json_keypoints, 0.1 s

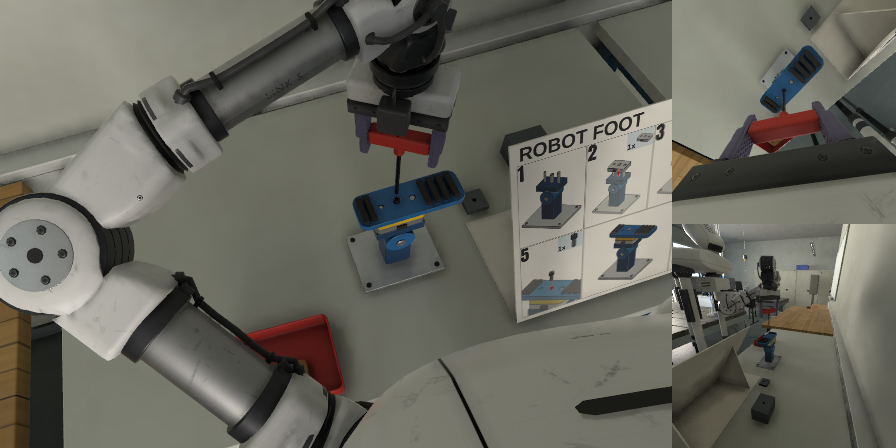R 545 -225 291, 0 0 -100, -81 -59 0, 75. Base. Camera 246 33 785, 45 -23 -86, -57 -82 -8
{"arm": {"points": [544.7, -224.9, 410.6, 583.6, -196.9, 290.7, 506.7, -253.5, 290.5]}, "base": [0.0, 0.0, 0.000]}

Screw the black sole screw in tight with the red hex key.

{"arm": {"points": [546.6, -225.9, 412.6, 564.7, -187.0, 292.6, 527.6, -264.3, 292.6]}, "base": [-0.1, -0.1, 0.000]}
